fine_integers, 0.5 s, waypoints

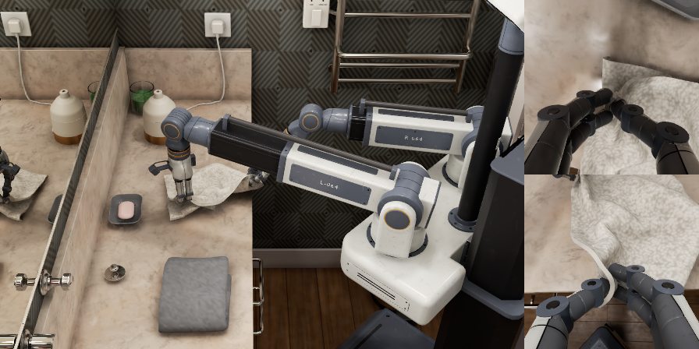R 500 216 83, 37 52 -77, 73 -68 -11, 0, tips 0 -6 146, 12 5 147, -12 5 147. L 591 403 77, 3 -1 -100, 91 -40 3, 0, tips 0 7 146, 12 -7 148, -12 -6 147. Camera -540 1280 1308, 53 -56 -63, -72 -70 1
50048,21649,8269,-24533,-10083,-8108,0,0,-610,14637,1151,469,14712,-1152,521,14688,59119,40300,7707,26092,17025,309,0,0,739,14636,1151,-670,14767,-1152,-562,14688

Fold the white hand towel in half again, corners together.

50006,22443,13121,-24803,-10245,-7880,32,0,2771,12300,1152,-2211,13099,-1151,-2090,13155,60853,40739,13021,26787,16092,192,0,0,-2617,12375,1151,2105,13215,-1152,2035,13214
